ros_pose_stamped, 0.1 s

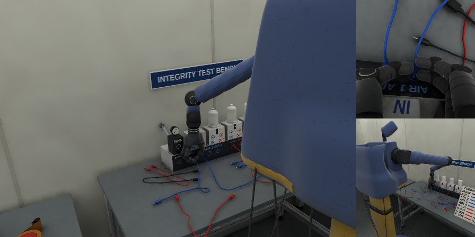R 805 -141 49, 7 0 -100, 9 100 0, 3, tips 0 -15 160, 15 9 160, -15 13 161. Base. Camera -361 719 799, 79 -52 -32, -57 -82 -6
pose: {position: {x: 0.8050, y: -0.1410, z: 0.0492}, orientation: {x: 0.046, y: 0.998, z: 0.000, w: 0.037}}
gripper: {position: 0.0032}
thumb: {thumb_x: 0.0000, thumb_y: -0.0150, thumb_z: 0.1597}
index: {index_x: 0.0152, index_y: 0.0086, index_z: 0.1603}
middle: {middle_x: -0.0152, middle_y: 0.0129, middle_z: 0.1612}
base: {forward: 0.0000, left: 0.0000, turn_left: 0.000}

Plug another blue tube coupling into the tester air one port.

pose: {position: {x: 0.8150, y: -0.1418, z: 0.0499}, orientation: {x: 0.046, y: 0.998, z: 0.001, w: 0.041}}
gripper: {position: 0.0000}
thumb: {thumb_x: 0.0000, thumb_y: 0.0054, thumb_z: 0.1461}
index: {index_x: 0.0152, index_y: -0.0069, index_z: 0.1507}
middle: {middle_x: -0.0152, middle_y: -0.0057, middle_z: 0.1506}
base: {forward: 0.0001, left: 0.0000, turn_left: 0.000}
